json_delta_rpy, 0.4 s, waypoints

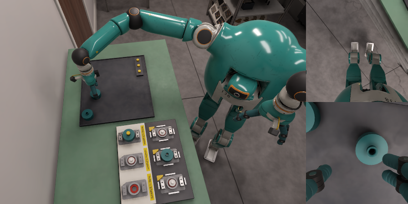R 407 -629 87, 0 1 -100, -67 -75 0, 64, tips 0 -41 146, 12 40 147, -12 40 147. L 362 85 307, 0 0 -100, 0 -100 0, 126, tips 0 75 145, 12 -74 147, -12 -74 147. Base. Camera 779 -90 916, -47 -26 -85, -49 87 1

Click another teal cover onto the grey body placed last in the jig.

{"right": {"position": {"x": -11.7, "y": -26.3, "z": -22.1}, "rotation": {"roll": -0.3, "pitch": 0.1, "yaw": 0.0}, "thumb": {"thumb_x": 0.0, "thumb_y": 0.0, "thumb_z": 0.1}, "index": {"index_x": 0.0, "index_y": 0.1, "index_z": 0.0}, "middle": {"middle_x": 0.0, "middle_y": 0.9, "middle_z": 0.0}}, "left": {"position": {"x": 0.2, "y": 0.0, "z": -0.2}}}
